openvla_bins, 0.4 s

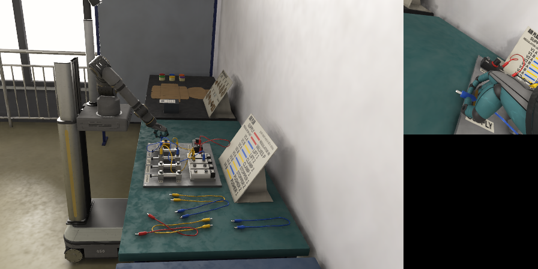R -232 23 1962, -4 80 59, 100 8 -4, 1, tips 14 28 90, 18 47 92, 6 37 53. Base. Camera 832, 6 -92 -39

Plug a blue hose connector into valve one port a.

142 108 84 86 151 148 0 129 129 127 128 127 127 128 129 127 128 128 128
